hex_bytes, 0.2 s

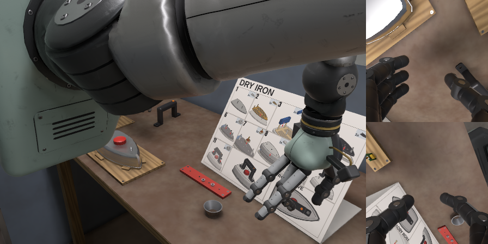R 221 373 448, 0 100 0, -97 0 -26, 36, tips 0 -28 145, 23 102 130, 0 26 146, -23 102 129. L -145 414 1027, 0 100 -1, -4 1 100, 50, tips 0 34 145, 23 -33 147, 0 -34 147, -23 -33 147. Base. Camera 550, 0 43 90, 100 1 0

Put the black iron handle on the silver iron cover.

800800800800800800B5E8008008008008008008008008008008008006D6A117F97FA8044799A7800800800800800800800800800800800800800800800
